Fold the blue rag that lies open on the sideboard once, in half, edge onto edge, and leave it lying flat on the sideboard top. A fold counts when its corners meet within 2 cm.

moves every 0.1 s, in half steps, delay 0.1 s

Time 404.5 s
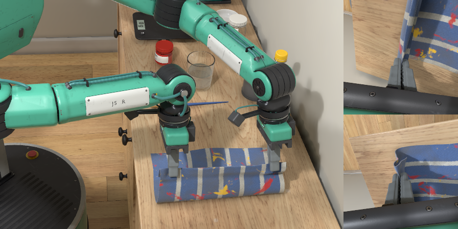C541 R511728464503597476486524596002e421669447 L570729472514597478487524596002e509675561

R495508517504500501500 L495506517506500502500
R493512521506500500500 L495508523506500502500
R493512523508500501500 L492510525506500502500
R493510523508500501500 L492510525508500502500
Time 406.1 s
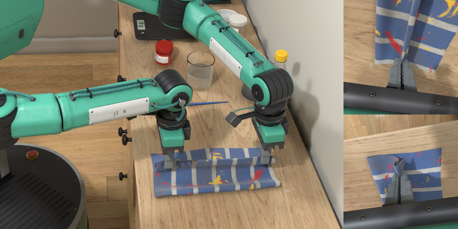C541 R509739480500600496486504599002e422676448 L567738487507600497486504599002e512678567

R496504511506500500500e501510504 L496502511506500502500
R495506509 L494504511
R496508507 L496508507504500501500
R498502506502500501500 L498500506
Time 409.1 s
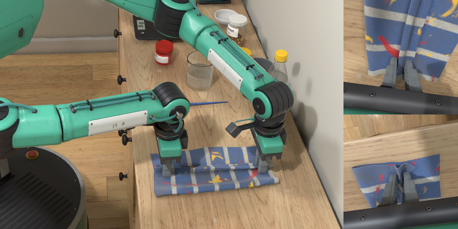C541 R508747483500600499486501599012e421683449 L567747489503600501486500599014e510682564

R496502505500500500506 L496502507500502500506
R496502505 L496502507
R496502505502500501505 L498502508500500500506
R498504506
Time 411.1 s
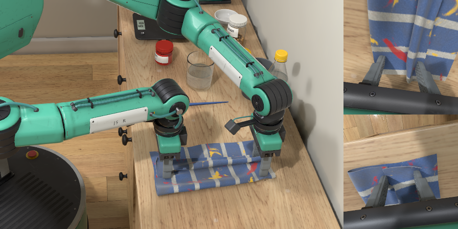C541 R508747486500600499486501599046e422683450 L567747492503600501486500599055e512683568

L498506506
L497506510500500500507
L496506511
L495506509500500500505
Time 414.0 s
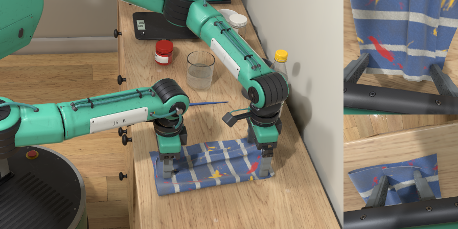C541 R508747486500600499486501599046e422684450 L566747498504600501486500599110e516683578

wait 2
R497496501
R497490501
R498484499
R498478499500500500513
R499478496
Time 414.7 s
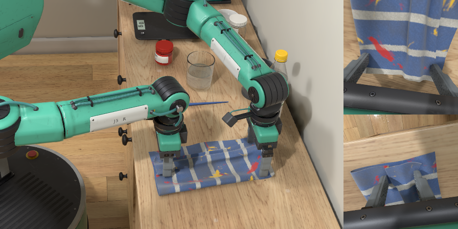C541 R508745486500600499486501599048e422683450 L566747498503600501486500599110e516683578

R502482492500500500514
R504490489
R503494490 L497504503
R502496494
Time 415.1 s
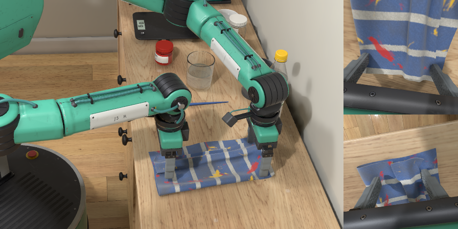C541 R508742485500600500486500599073e422681450 L566747499504600501486500599110e516683578

hold
hold
hold
R501508498500500500487
R503516497502500501500
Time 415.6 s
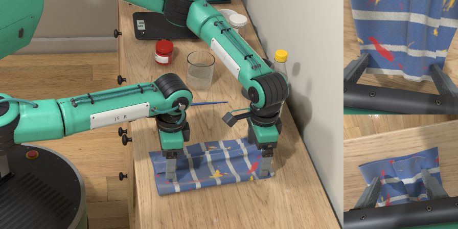C541 R509742484500600499486501599073e422681450 L566747499504600501486500599110e516683578

R503520497e506508508
R503518499
R502516501
R499514502
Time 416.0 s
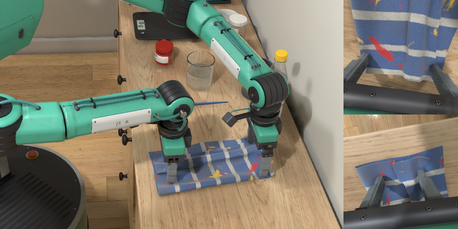C541 R510746484500600500486500599060e423682451 L566747499504600501486500599110e516683578

R498508499
R496508499
hold
R498506499500500500505
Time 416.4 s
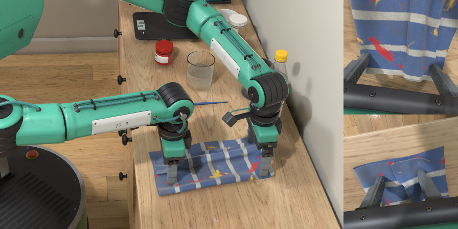C541 R510747484500600501486499599059e423683451 L566747499504600501486499599110e516683578

R497506501
R497506503498500499504
R496506505
R496506505500500500505
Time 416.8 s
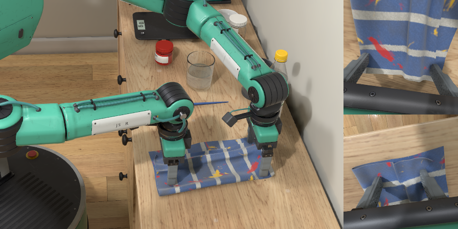C541 R510747484500600501486499599068e423684451 L566747499504600501486499599110e516683578

R496506505
R496506505500500500504
R496506505
R496506505500500500504
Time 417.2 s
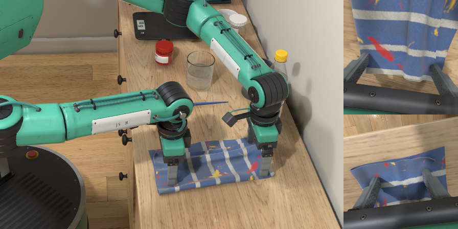C541 R510747485500600501486499599076e423684451 L566747499504600501486500599110e516683578

R496506507
R496506507500500500505
R496506507
R496506505499500502504
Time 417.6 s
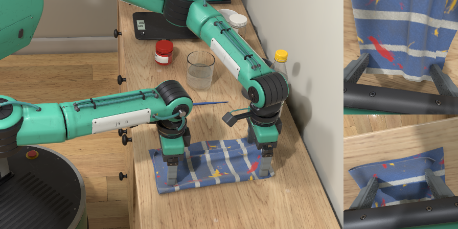C541 R510747486500600501486499599084e423684451 L566747499504600501486499599110e516683578

R496506505
R496506505
R496506505
hold
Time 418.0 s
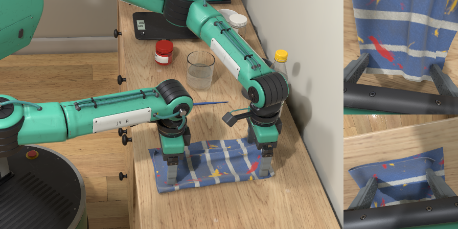C541 R510747487500600501486499599087e423684452 L566747499504600501486499599110e516683578

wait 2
R497498501
R497490501498500499500
R497480501
R497474501
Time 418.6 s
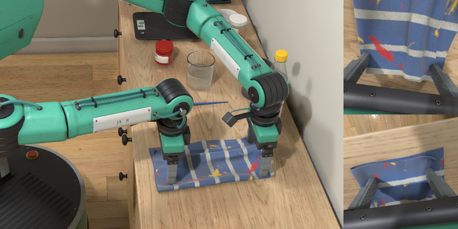C541 R509746487499600500486499599088e424683452 L566747499503600501486500599110e516683578

R498472506
R497472510
R496474511
R496480511
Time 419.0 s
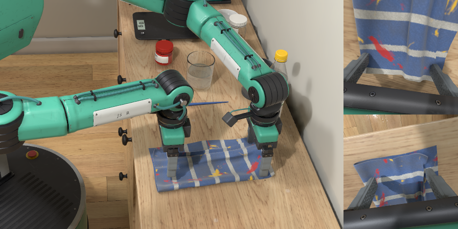C541 R509741488500600500486500599088e424681451 L566747499503600501486499599110e516683578

R498488508
hold
hold
hold
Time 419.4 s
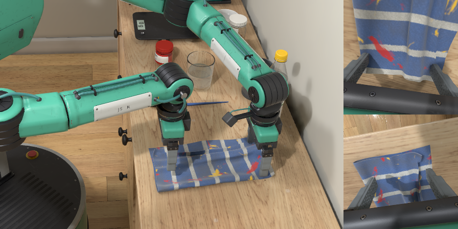C541 R509738490500600500486500599088e424680452 L566747499503600501486499599110e516683578

hold
hold
R500500500
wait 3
R492500504500494500488
R489502509500488500474e499496497
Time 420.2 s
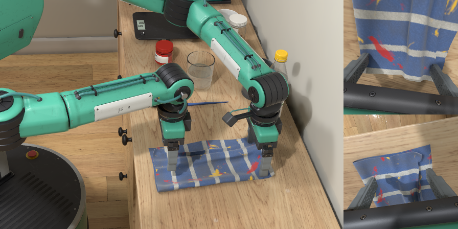C541 R509739490500600500486500599088e424680452 L566747499503600501486499599110e516683578

R483504514500480500500 Le497502491
R480502517498474499483
R479502519500472500500
R479502519500470500488
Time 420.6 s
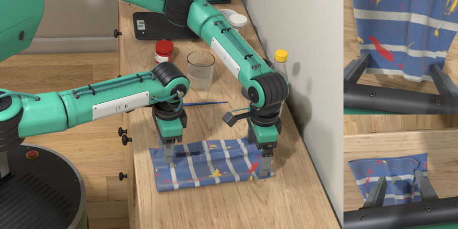C541 R507740493500600499473500596048e423679451 L566747499504600501486500599110e516683578

R479502519500470500500
R480502517500474500494
R483502514500480500500
R488502511500484500500
